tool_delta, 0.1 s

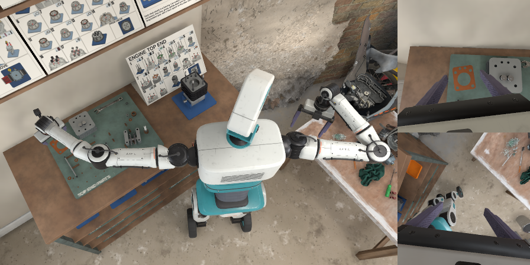R 550 1286 669, -8 98 -19, 91 0 -41, 128. L -701 1370 664, -27 93 25, 68 0 73, 100. Base. Camera 1465, 2 89 45, 100 -2 0

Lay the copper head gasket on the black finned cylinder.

R500500500 L497495518500501500500 B500500500
